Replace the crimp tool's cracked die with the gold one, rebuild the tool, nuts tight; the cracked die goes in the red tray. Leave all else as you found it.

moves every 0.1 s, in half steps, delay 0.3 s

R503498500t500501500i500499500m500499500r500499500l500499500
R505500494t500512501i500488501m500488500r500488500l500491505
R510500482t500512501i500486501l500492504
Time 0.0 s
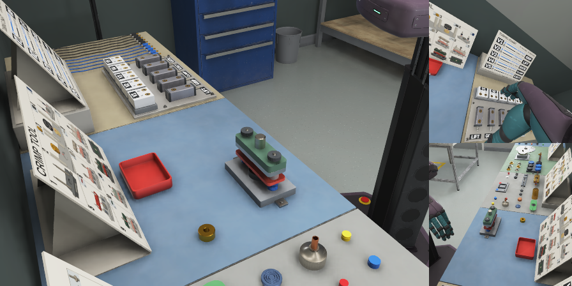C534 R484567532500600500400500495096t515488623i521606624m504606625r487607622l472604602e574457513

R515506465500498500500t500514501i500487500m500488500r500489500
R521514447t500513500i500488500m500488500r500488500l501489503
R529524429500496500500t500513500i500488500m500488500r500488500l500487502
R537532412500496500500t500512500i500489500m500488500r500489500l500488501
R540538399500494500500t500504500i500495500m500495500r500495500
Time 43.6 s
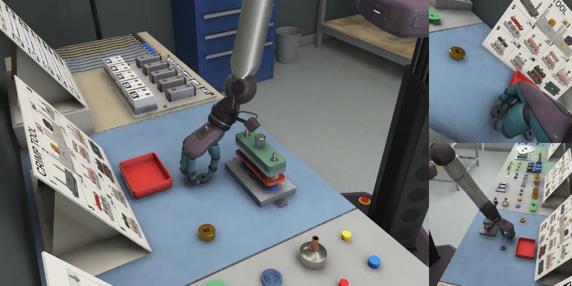C534 R486654434500600500411500455024t514527625i521568626m504565626r488560622l472561609e530524485

R510418501500496500500i500513500l499519500
R517402502500494500500l501511499
R528390501500494500500l502504499
R544386502500494500500
R565390499500494500500e543394509
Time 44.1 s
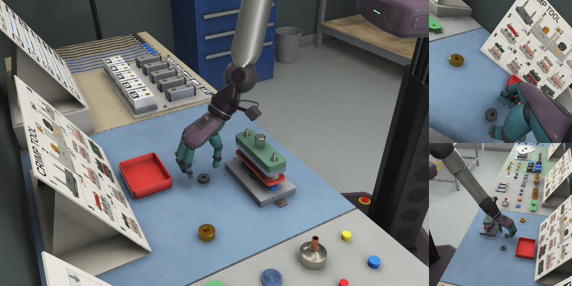C534 R486643434500600500411500454060t515510625i521585626m504584626r487584622l471585610e532511485

R585402498500492500500
R603422499
R613446497501492499500
R610478497
R596510498500494497500
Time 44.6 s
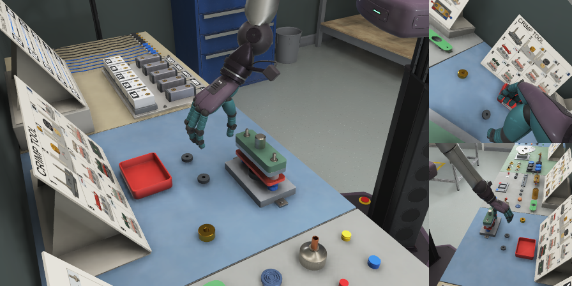C534 R498621433499600500414499449063t515508624i522585626m504585625r487586622l472588609e541490488

R572542501499494499500
R548562500
R527568500500496500500e460570502
R514562499
R507548501
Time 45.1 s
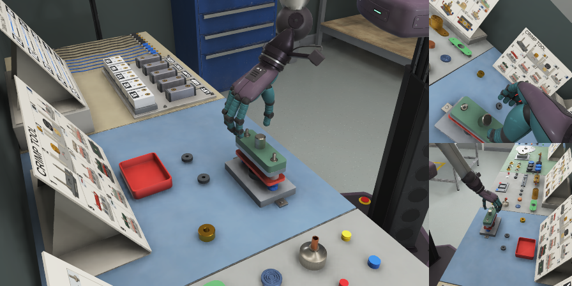C534 R518620433500600500416500446063t515508624i522585626m504585625r487586622l473588609e541490488

R503534503
R500518503
R500508503
hold
hold
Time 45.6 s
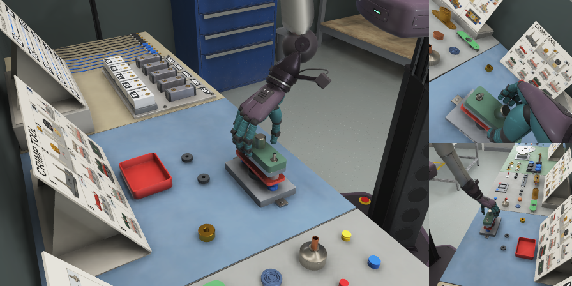C534 R520631432500600500417500445063t515508624i522585626m504585625r487586622l473588609e536500487

hold
R503500503t500505500i499497500m500495500r500495500l500495500
R503502503
Rt500505500i500496500m500495500r500495500l500495500
R501500501t500504500i500496500m500495500r500495500l500495500
Rt500504500i500496500m500495500r500495500l500495500
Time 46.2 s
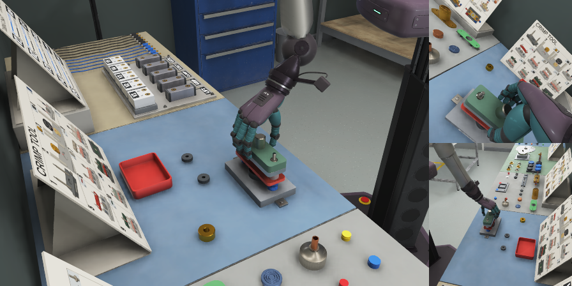C534 R520632432500600500417500445058t515510625i521584626m504582626r488583622l473585609e535501488

Rt500504500i500495500m500495500r500495500l500495500
Rt500504500i500494500m500499500r500495500l500495500
Rt500506499i500496499m500498499r500496500
Rt502523495i500489498m500493498
Rt503538489i500481496m500489497r500495499
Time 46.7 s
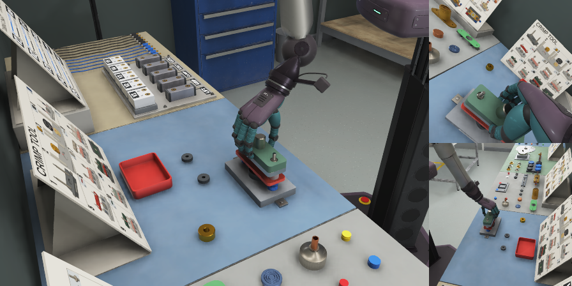C534 R520633432500600500417500445048t515515625i521578626m504577626r488575622l473576609e535501487

Rt504541486i499478495m501488497r500494498
R501496501t504542485i499476494m501485496r501493498l500498500
R501488501l500497500
R501478501t503541485r501494499l500498500
R501462501r500494499
R501446501
R501438501
R501434501
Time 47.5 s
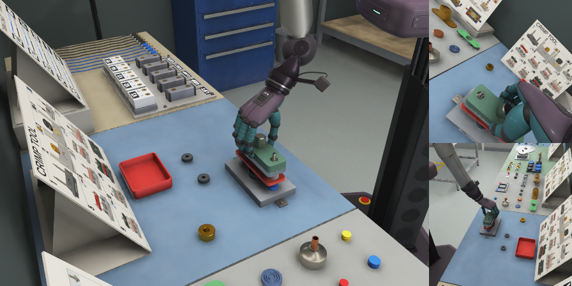C534 R520631432500600500417500445044t516518624i521577625m504576626r488574622l472572609e536499488

R501450501
hold
hold
hold
R494484516
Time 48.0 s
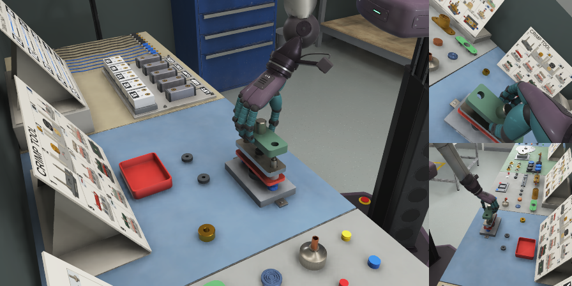C534 R520621432500600500417500445044t516518624i520577625m504576626r487574622l472572609e541490488

R485478532
R472470555
R460470574
R448470596500498500500t501541485r501494499
R439472609
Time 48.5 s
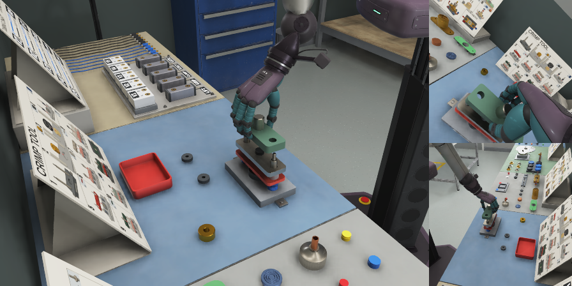C534 R518619436500600500417500445044t516518624i520577625m504576626r487574622l472572609e542488492

R434482621e507500614
R434500621e502520615
R441534611501500501500e487552604
R448566593
R461596570
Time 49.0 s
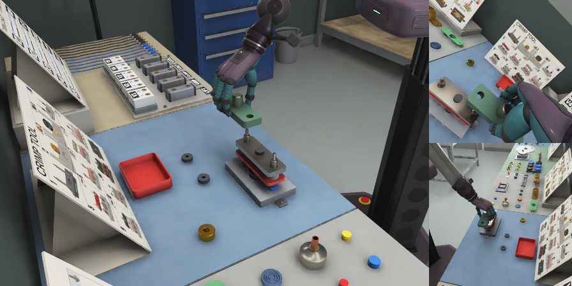C534 R505616458500600500417500444044t516518624i520577625m504576626r488574622l472572609e543486513

R473612551
R486614530500500500500
R494606519
R499588510501498501500
R500570506
